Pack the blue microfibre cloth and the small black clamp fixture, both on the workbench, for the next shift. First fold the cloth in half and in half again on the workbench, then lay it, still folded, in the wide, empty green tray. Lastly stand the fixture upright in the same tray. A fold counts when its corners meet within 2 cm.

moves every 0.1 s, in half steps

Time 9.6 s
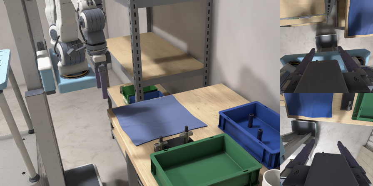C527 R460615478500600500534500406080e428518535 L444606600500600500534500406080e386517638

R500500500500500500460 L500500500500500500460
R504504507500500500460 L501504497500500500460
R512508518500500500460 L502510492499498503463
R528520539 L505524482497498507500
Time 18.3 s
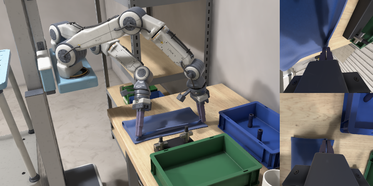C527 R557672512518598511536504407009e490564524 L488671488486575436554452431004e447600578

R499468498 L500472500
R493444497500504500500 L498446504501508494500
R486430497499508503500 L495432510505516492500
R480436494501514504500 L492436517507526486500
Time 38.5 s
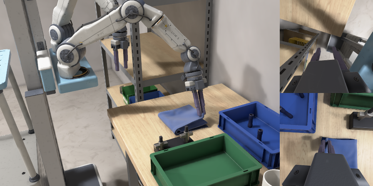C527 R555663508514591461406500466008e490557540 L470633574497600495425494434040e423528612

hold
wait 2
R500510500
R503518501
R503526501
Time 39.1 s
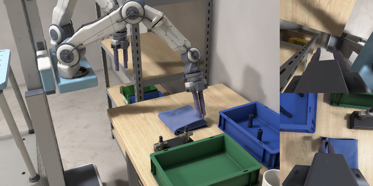C527 R555665508513591461406500466008e491558540 L470633574497600495425494434040e423528612

R504526502
R501520502
hold
hold
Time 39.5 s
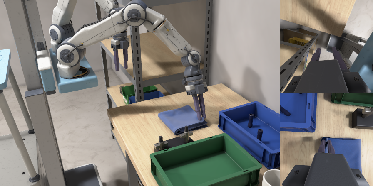C527 R555668509514591461406500466008e492561540 L470633574497600495425494434040e423528612

hold
R500486500500500500528
R499470503
R494458523499502506500
R485458546496502512500
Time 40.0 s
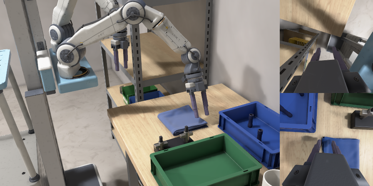C527 R555664509513591461406499467036e491558541 L470633574497600495425494434040e423528612

R481472555495502515500
R484486549494502513500
R489498531497502509500
hold
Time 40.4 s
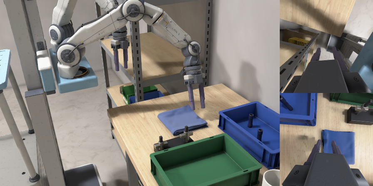C527 R552661517506591458406491468036e491557546 L470633574497600495425494434040e423528612

hold
hold
hold
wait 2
R497510502500500500513
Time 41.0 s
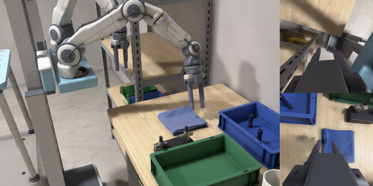C527 R552661518505591458406490468036e491558547 L470633574497600495425494434040e423528612

R494524502
R492542503
R492554503500498500500
R495556503
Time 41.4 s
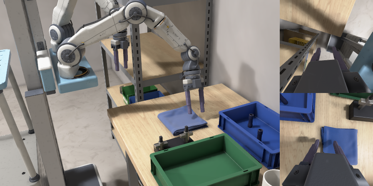C527 R551668518505591458406490468049e493560547 L470633574497600495425494434040e423528612

R497550502
R498538501
R500526500
hold
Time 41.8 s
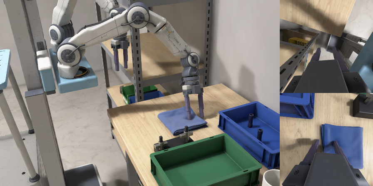C527 R550674519505591458406490467050e495565547 L470633574497600495425494434040e423528612

hold
hold
R500506500502500499460
R500506500502500499460
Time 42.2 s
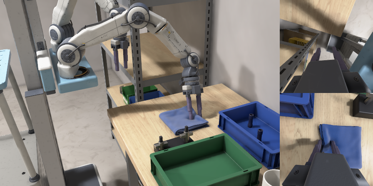C527 R550674519505590458406490467017e495565547 L470633574497600495425494434040e423528612

R500506500502500499490
R503508501502500499494
R497506499500500500490
R500508500502500499495
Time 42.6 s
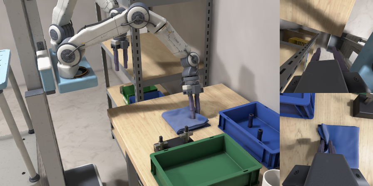C527 R551674519505591458406490467012e495565547 L470633574497600495425494434040e423528612

R497508499500500500494
hold
R500508500500500500495
R499508498502502499495
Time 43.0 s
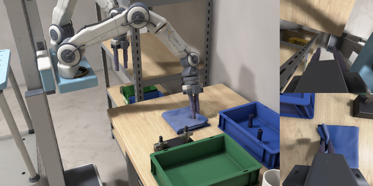C527 R551674519505590458406490467008e495565547 L470633574497600495425494434040e423528612

hold
hold
hold
hold
R500492500
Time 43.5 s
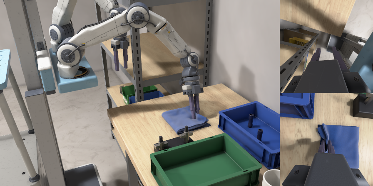C527 R551674519505591458406491468008e495565547 L470633574497600495425494434040e423528612

R503480501
R503478501
hold
hold
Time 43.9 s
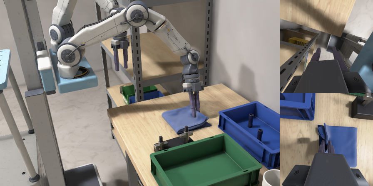C527 R551671519505591458406491468008e494563547 L470633574497600495425494434040e423528612

hold
hold
R504492502499500503540
R507484503499502506540
R512470504497504509540
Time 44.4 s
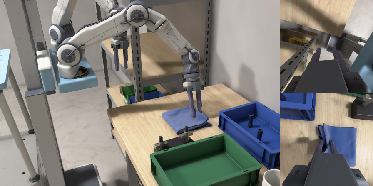C527 R551670519504591458406490468038e494563547 L470633574497600495425494434040e423528612

R515462505495504510511
R516462506497504509500
R512470507498504508500
R508482505499502506500
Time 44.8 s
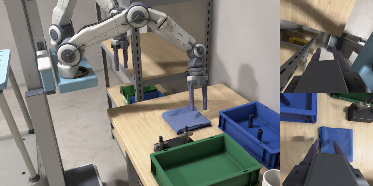C527 R554664520498590456406484471049e495564548 L470633574497600495425494434040e423528612

hold
hold
R500500500
hold
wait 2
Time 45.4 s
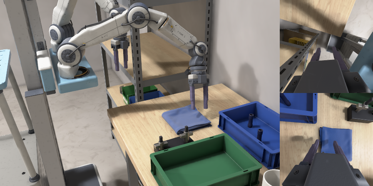C527 R554663520497590456406482471049e495565549 L470633574497600495425494434040e423528612

R504504495501500497483
R508510490501498494500
R513522484503496491500
R519534481506494487500
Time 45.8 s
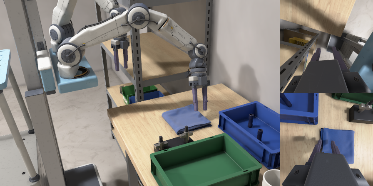C527 R556665518501590457406486469032e495565548 L470633574497600495425494434040e423528612

R513540484
R508540490503496493500
R503532498
R502522499
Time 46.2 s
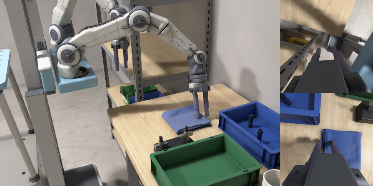C527 R557671517505591459406490467032e496568546 L470633574497600495425494434040e423528612

R500510500
R500504500
hold
hold
R500500500500500500467
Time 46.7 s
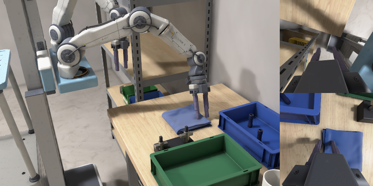C527 R557672517505591459406490467032e496569546 L470633574497600495425494434040e423528612

hold
hold
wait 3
R500496500
R501490502
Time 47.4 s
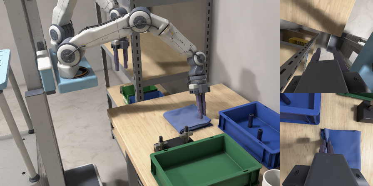C527 R557672517505591459406490467005e496569546 L470633574497600495425494434040e423528612

R499480503
R501470504
R502462506
R503462508
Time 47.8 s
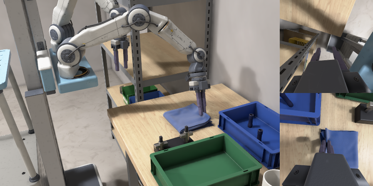C527 R558668517505591459406490467005e495566546 L470633574497600495425494434040e423528612

R501470509
R502478506
R501488504
R501494502
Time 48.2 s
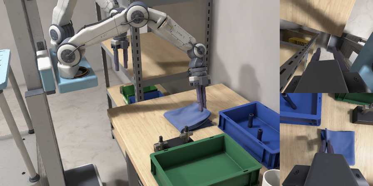C527 R558664519505591459406490467005e494564547 L470633574497600495425494434040e423528612

hold
hold
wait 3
R500504500
R500510500
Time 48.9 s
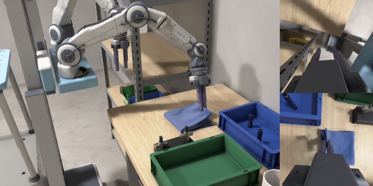C527 R558663519505591459406490467005e494564547 L470633574497600495425494434040e423528612

R500518500
R503524501
R503524501
R503518501
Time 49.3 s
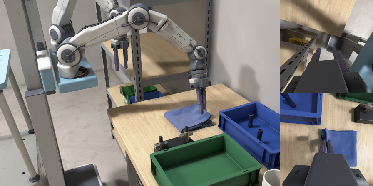C527 R558667519505591459406490467005e495566547 L470633574497600495425494434040e423528612

R500510500
hold
R498502501
hold
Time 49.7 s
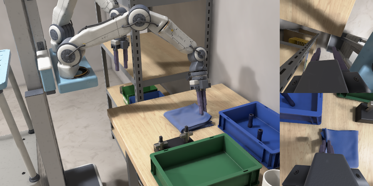C527 R558668519505591459406490467005e496567547 L470633574497600495425494434040e423528612

hold
R499488506498502504535
R498474511495504508500
R498464516495506510500
R498464516496506512500
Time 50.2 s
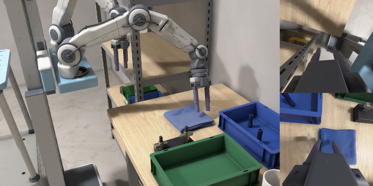C527 R558665520502590457406487469040e496567548 L470633574497600495425494434040e423528612

R498474511
R499486506499502506500
hold
hold
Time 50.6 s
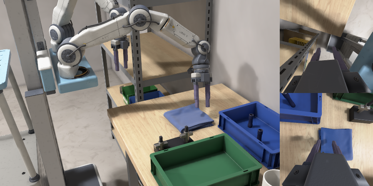C527 R558662521497590456406483471040e496568549 L470633574497600495425494434040e423528612

hold
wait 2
R503506498501498497492
R509514496503496493500
R516528492504492488500
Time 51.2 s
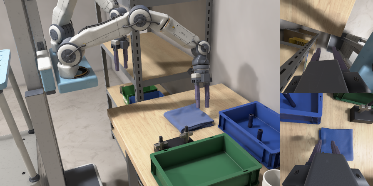C527 R558663521499590456406484470032e496568549 L470633574497600495425494434040e423528612

R520540490505490485500
R516546492504492488500
R509544496
R503534498502498496500
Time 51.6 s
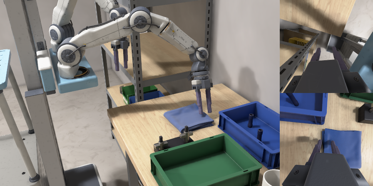C527 R561670520507591458407491466032e497569548 L470633574497600495425494434040e423528612

R502524499
hold
R500506500
hold
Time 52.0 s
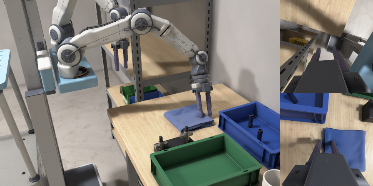C527 R561673520508591459407492465032e497571547 L470633574497600495425494434040e423528612

hold
hold
R500500500500500500468
hold
hold
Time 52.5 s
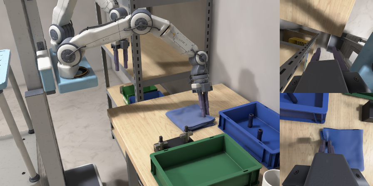C527 R561673520507591459407492465007e497571547 L470633574497600495425494434040e423528612

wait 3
R499494498
R499484498
R497468495
R496456493
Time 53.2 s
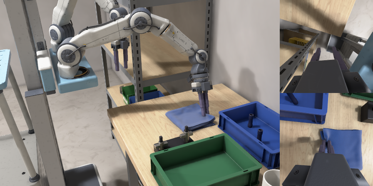C527 R561670520507591459407492465006e497569547 L470633574497600495425494434040e423528612

R496456493
R496466493
hold
hold
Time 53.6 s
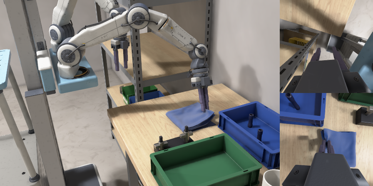C527 R560664518508591459407492465006e495565547 L470633574497600495425494434040e423528612

R500496500
hold
hold
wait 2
R500508500
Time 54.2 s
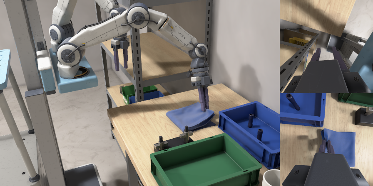C527 R560664518507591459407492465006e495565547 L470633574497600495425494434040e423528612

R502518499
R503526501
R503526501
R503518501
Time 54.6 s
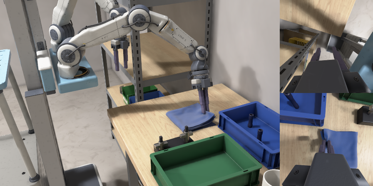C527 R561667518507591459407492465006e496567547 L470633574497600495425494434040e423528612

hold
hold
hold
R498488508499504506533
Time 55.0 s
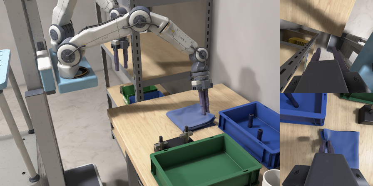C527 R561669518507591459407492465006e496568547 L470633574497600495425494434040e423528612

R495474515497506509500
R495464522494508513500
R495464522494510513500
R496474517495508510500
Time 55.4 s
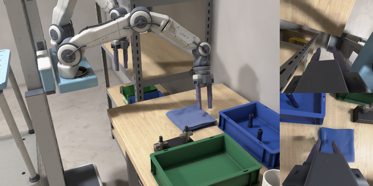C527 R560663522499590456406485470039e497569549 L470633574497600495425494434040e423528612

R497486509497504507500
R498494504
hold
hold
R500500500
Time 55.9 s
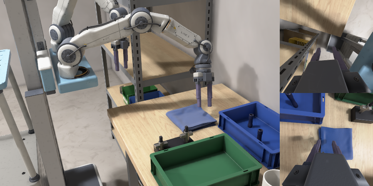C527 R560662523497590456406482471039e497570550 L470633574497600495425494434040e423528612

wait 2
R499504498499500503518 L492500513500496500500
R501512497499502503500 L482500528500492500500
R499528496499504506500 L466500553500484500500
R499544496497504507500 L453498574500478500500
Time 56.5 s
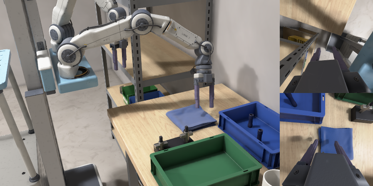C527 R560664522495589455406481472057e498573550 L468633578497600495428494431040e421526614

R498554497 L449500576500478500500
R499554498 L457500566500480500500
R499544498 L470500546501486502500
R500532500500500500500 L480500532
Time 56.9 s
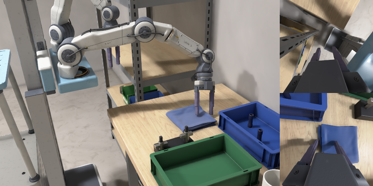C527 R560673522492589454406478473057e500581550 L460633589497600494437494423040e414522621

L489500517501496502500
R500508500
hold
hold
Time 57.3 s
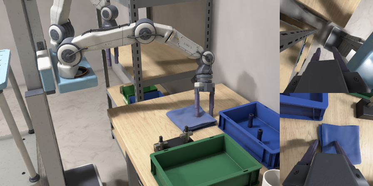C527 R560674522493589454406479474057e500582550 L459633591497600495438494422040e413522622

R500508500501500502460
R500508500499500503460
R499504498498500501490
R501504502500500500491
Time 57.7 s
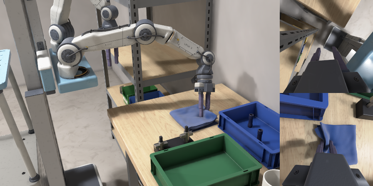C527 R560674522492588454406477474020e501583550 L459633591497600495438494422040e413522622

R501506502502500499490
R501504502502500499493
R500506500502500499493
R500506500502500499495
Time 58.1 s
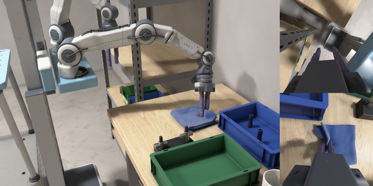C527 R560674522492588454406477474011e501583550 L459633591497600495438494422040e413522622

R500506500502500499495
R500506500500500500495
hold
hold
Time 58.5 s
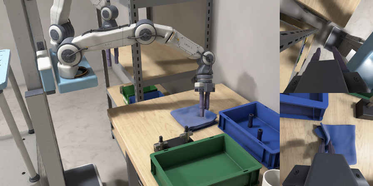C527 R560674522492588454406477474010e501583550 L459633591497600495438494422040e413522622

hold
hold
R497498499
R494486499
R488464496
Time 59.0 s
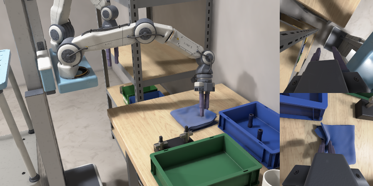C527 R559673522492588454406477474010e500582550 L459633591497600495438494422040e413522622

R484442494
R481428493
R480426491
R484438494
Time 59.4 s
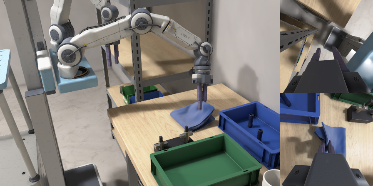C527 R557662520492588454406478473010e497571549 L459633591497600495438494422040e413522622

R487456494
R492474498
hold
hold
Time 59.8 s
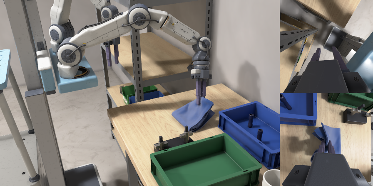C527 R555657520492588454406478474010e495566549 L459633591497600495438494422040e413522622

R500500500
hold
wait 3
R496486498
R491470494
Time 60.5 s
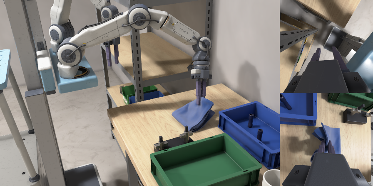C527 R555657520492588454406477474010e495566549 L459633591497600495438494422040e413522622

R481438486
R470414479
R465392475
R460384471
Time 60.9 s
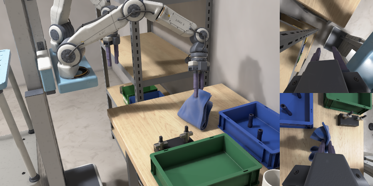C527 R551644517492588454406478473010e490556548 L459633591497600495438494422040e413522622

R459382467
R458384461501502502500
R458390446
R459400429
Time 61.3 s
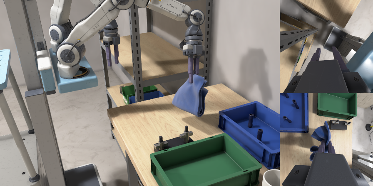C527 R545625510492589455406478474010e481544544 L459633591497600495438494422040e413522622

R461416411498502501500
R462434398
R466454386
R469468379500502500500
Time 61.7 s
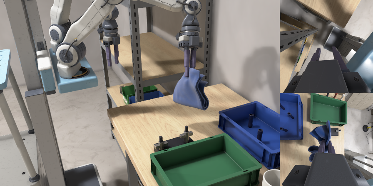C527 R539613494491589455406477474010e474538538 L459633591497600495438494422040e413522622

R471480375
R472486373497502499500
R472494373497502499500
R472500373497502499500
